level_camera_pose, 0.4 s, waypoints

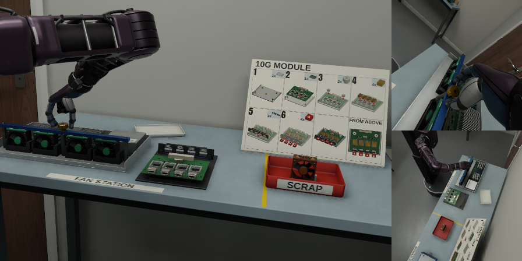R -346 350 1065, 1 100 -1, -96 1 27, 38, tips 12 14 105, 20 64 105, 5 65 105, -9 34 56, -18 33 50. Base. Camera 447, 2 31 95, 100 -5 0
R413588516501600499404501527038t500500500i500500500m500500500r500500500l500500500 B500500500

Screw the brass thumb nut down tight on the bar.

R413588516500600500416500446031t500507500i500494500m500493500
